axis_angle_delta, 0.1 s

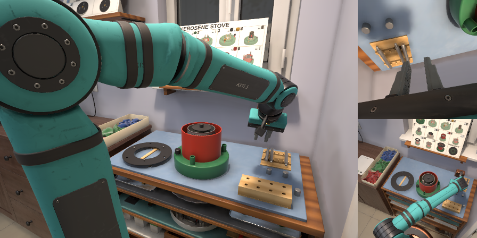R 625 -67 153, 46 25 -85, -32 94 10, 24. Camera -87 -268 449, 73 61 -31, 63 -78 -3

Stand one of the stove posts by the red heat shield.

position: 2.3 -5.1 -3.4; rotation: -0.32 -0.74 -0.60 8.4
